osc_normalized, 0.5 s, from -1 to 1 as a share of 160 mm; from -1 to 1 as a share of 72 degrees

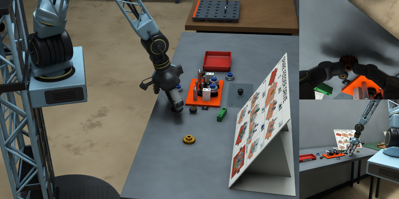R 498 -174 40, 25 3 -97, -16 99 -1, 14, tips 0 -20 159, 30 126 155, 0 16 161, -30 126 155. Camera 207 -1664 949, 11 86 -50, 99 -16 -5

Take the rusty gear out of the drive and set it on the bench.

[-0.006, 0.001, -0.123, -0.006, -0.004, 0.000, 1.00, 0.000, 0.000, 0.000, 0.000, 0.000, 0.000, 0.000, 0.000, 0.000, 0.000, 0.000, 0.000]
